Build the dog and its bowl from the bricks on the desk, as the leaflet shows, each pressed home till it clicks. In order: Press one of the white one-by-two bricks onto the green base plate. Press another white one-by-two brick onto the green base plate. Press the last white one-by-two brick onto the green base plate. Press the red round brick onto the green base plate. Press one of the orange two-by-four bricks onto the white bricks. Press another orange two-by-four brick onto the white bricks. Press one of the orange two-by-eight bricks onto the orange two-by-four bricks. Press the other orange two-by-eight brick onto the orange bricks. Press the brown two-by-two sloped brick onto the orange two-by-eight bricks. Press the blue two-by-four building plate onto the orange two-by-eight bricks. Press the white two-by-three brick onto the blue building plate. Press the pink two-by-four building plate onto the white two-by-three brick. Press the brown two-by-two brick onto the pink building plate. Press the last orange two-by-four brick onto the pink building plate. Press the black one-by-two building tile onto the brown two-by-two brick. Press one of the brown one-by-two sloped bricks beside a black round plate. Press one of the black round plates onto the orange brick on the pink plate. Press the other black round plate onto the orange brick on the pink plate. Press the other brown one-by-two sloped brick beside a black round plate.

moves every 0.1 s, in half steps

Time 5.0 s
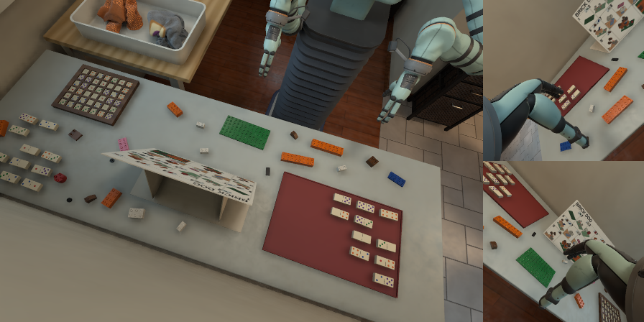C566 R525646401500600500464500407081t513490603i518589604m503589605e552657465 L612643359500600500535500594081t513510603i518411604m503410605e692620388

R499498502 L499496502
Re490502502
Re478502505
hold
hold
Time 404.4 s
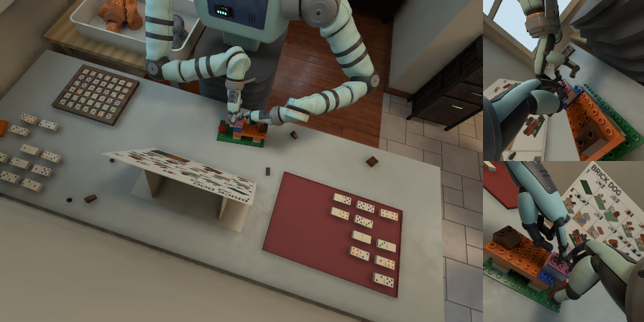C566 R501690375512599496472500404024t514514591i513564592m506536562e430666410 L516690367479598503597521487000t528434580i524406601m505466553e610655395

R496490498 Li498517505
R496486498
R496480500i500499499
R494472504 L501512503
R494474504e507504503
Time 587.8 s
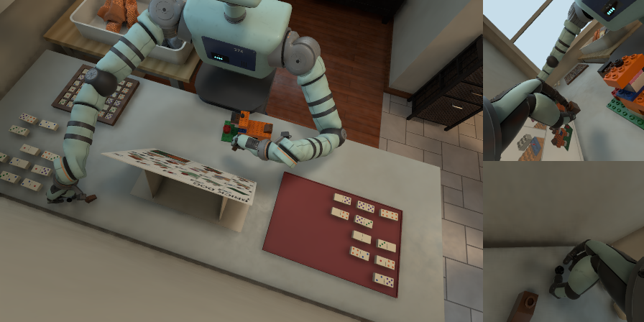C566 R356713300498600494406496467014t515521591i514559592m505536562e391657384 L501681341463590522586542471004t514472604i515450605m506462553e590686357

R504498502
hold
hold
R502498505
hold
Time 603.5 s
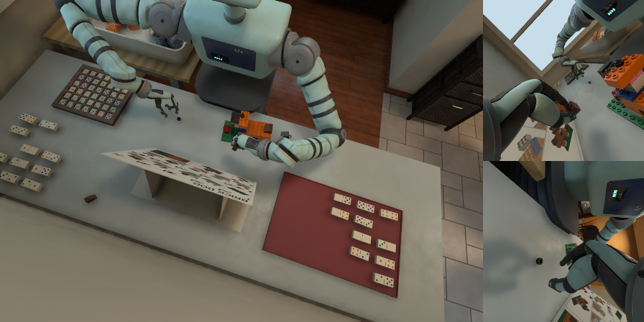C566 R438697383525586456592493537019t513517605i513561605m505536563e364634444 L501681341463590522586542471004t515473604i515450605m506462553e590686357

R515506511482476496500
R515506511482476496500
R513510510481474494500
R511516509480476491500
R506524507481478489500
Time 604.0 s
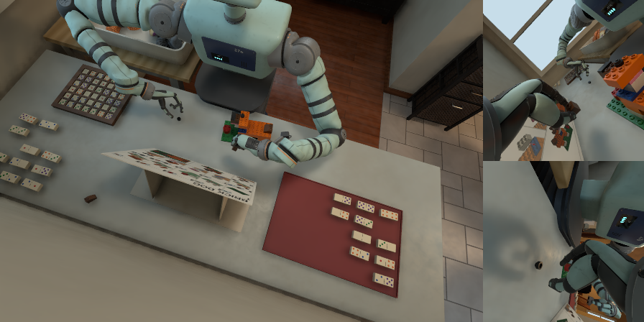C566 R442700385541575448581496559019t513517605i513561605m505536563e363640444 L501681341463590522586542471004t515473604i515450605m506462553e590686357

R500530504483482488500
R499524502488486492500
R499514502493492497500
R499506502496496498500
hold
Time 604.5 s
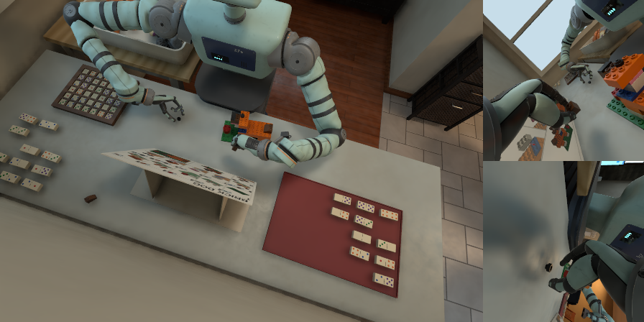C566 R442706385552567447573497568019t513517605i513561605m505536563e363648445 L501681341463590522586542471004t515473604i515450605m506462553e590686357

hold
hold
hold
R501500503t500503500i500499500m500500499
R501502503t500507499i500495499m500500498
R498506504t500502500i500499500m500500499
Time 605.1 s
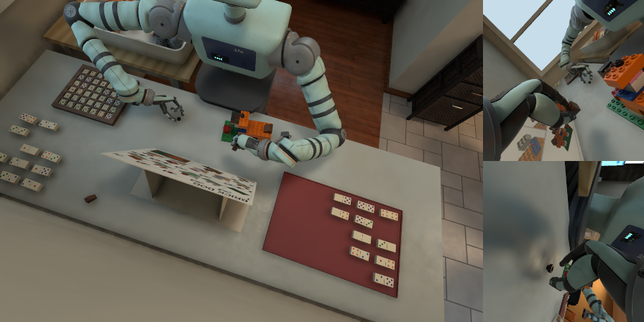C566 R442707385552567447573497568015t513520605i513559605m505536562e363648445 L501681341463590522586542471004t515473604i515450605m506462553e590686357

R498508504t500505499i500495499m500500499
R501506503t500499500i500500501m500500501
R501506503
R501506503
R501504503
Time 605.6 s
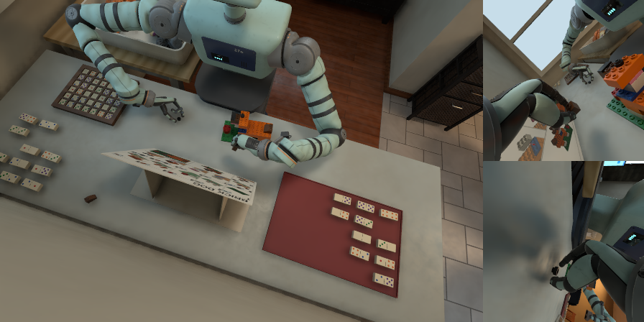C566 R442709386552567447573497568014t513521604i513558606m505536562e364650445 L501681341463590522586542471004t515473604i515450605m506462553e590686357

R501502503
R501502503
hold
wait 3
Rt500504500i500493499
R502498501
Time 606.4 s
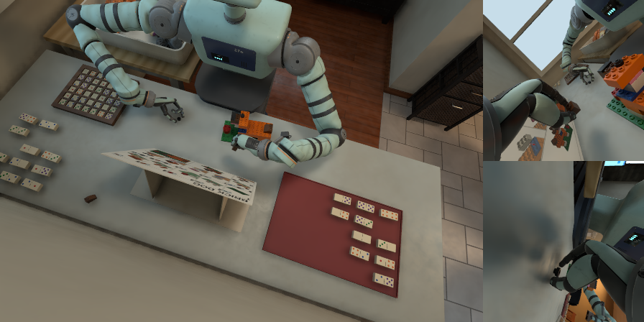C566 R442710386552567447573497568012t513522604i513557606m505536562e364650445 L501681341463590522586542471004t515473604i515450605m506462553e590686357

Rt500504500i500494500
Rt500504500i500496500
Rt500504500i501495500
Rt500500499i500498500
Rt501504499i501494498m500500499 Lt502485495
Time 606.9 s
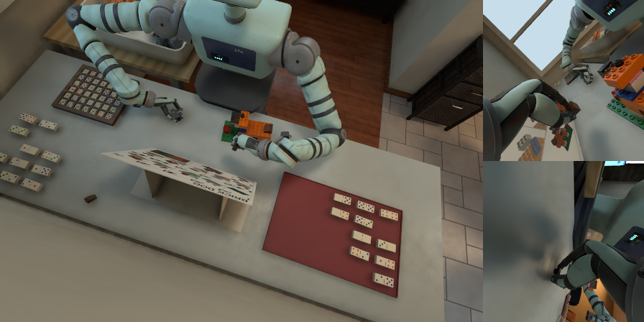C566 R442710386552567447573497568006t513525605i513551606m505536562e364651445 L501681341463590522586542471004t515473604i515450605m506462553e590686357

Rt501506498i501493497m500500497
Rt501508499i501493498
Rm500500497
Rt500508498m500500497
Rt500507498
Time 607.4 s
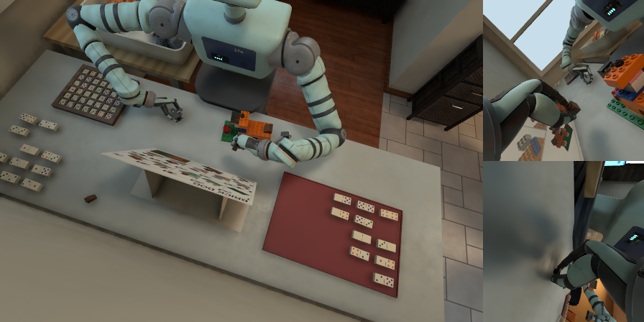C566 R442710386552567447573497568005t513526605i513550606m505537558e364650445 L501681341463590522586542471004t515473604i515450605m506462553e590686357

hold
Rm500500497
hold
R502496501502500501500
R502492501505500504500
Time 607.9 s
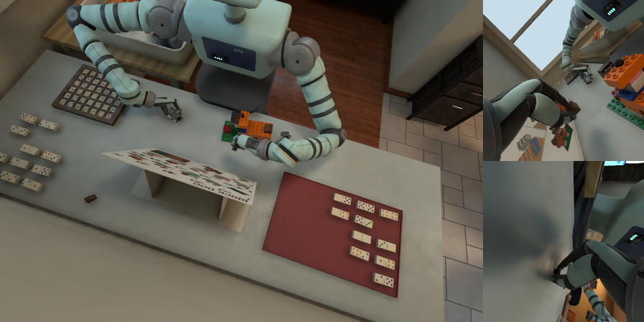C566 R442710386552567447573497568005t513526604i513550606m505537555e364650445 L501681341463590522586542471004t515473604i515450605m506462553e590686357

R502488501507500508500
R505484502514500513500
R507484503519500517500
R507488503521500521500
R508492502523498522500
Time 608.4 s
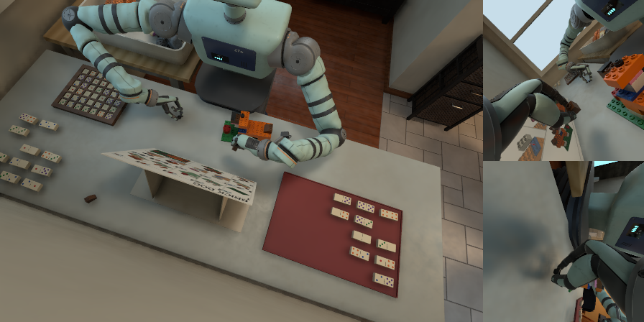C566 R443708386542580458573497568005t513526604i513550606m505537555e363648439 L501681341463590522586542471004t515473604i515450605m506462553e590686357

R508492502523498522500
R505492502521500521500
R505494502521500521500e506498448
R507494503523500522500
R508494502523500522500
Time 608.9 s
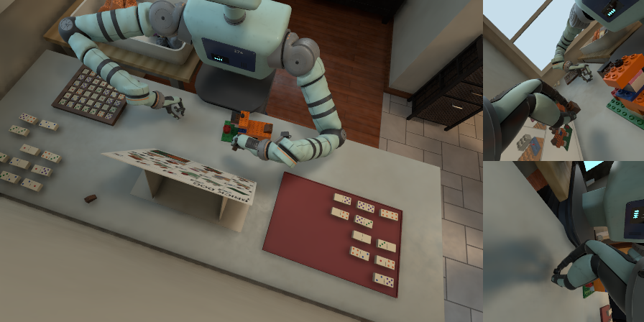C566 R444707387524594477574497568005t513526604i513550606m505537555e365648425 L501681341463590522586542471004t515473604i515450605m506462553e590687356

R508494502523498522500
R507494503523498522500
R507494503521500521500
R508496502521500521500
R508498502523498522500
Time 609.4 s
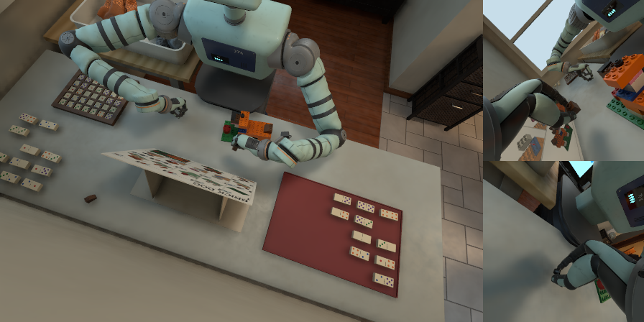C566 R445707388505600498574498568005t513526604i513550606m505537555e369648411 L501681341463590522586542471004t515473604i515450605m506462553e590686356

R508498502523498522500
R507498503521500521500
R507500503520500523500
R507500503520500523500
R508500502523500522500
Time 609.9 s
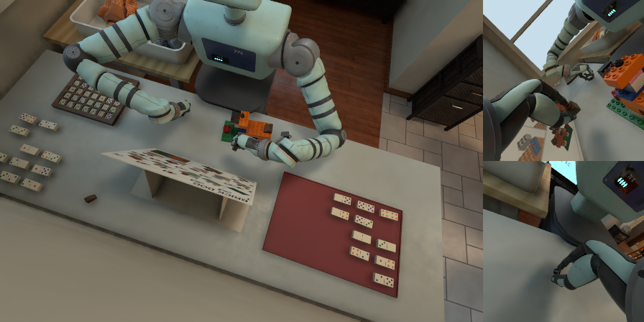C566 R446707389484597520573498568005t513526604i513550606m505537555e377648397 L501681341463590522586542471004t515473604i515450605m506462553e590686356

R508500502523500522500
R507500503521498521500t502506498m500501499
R505502502521498521500
R505502502521500521500
R505502502521500521500
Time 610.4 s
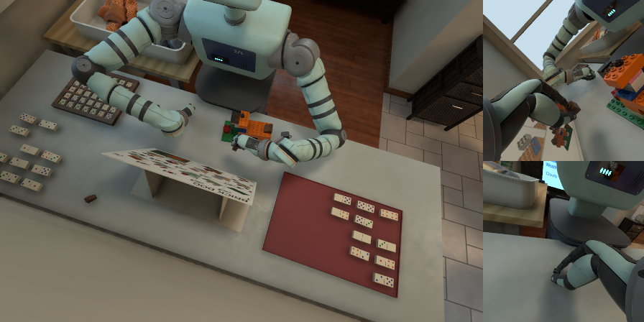C566 R447708390465585540573498568005t514526604i513550606m505538554e387647385 L501681341463590522586542471004t515473604i515450605m506462553e590686356

R505506504519500520500
R505506504517500516500
R503504503511500509500
R501502503506500505500
hold
